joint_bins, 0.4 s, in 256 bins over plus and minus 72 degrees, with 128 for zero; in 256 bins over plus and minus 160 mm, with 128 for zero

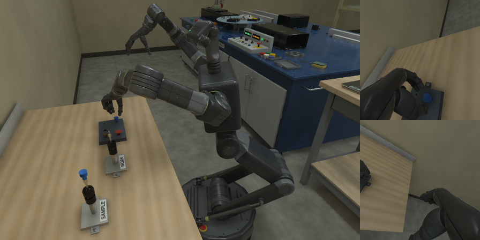R joints 133 51 -74 105 -88 104 -126, 451 -223 1153, 0 0 -100, 100 0 0, 96, tips 15 -12 123, 21 106 124, 4 106 125, -13 107 122, -28 104 102. L joints 138 28 -124 106 89 -42 53, 533 49 934, 0 0 -100, -88 47 0, 34, tips 15 -22 124, 24 -71 125, 6 -71 125, -9 -40 66, -22 -39 59. Torso joints 179. Camera 147 1084 1525, 6 -85 -52, -100 -6 -1

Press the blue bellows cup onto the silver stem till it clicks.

128 128 128 128 128 128 128 255 128 128 128 128 128 128 128 128 128 128 128 128 128 128 128 128 128 128 128 128 128 128 88 128 128 128 128 128 128 128 128 128 128 128 128 128 128 128 128
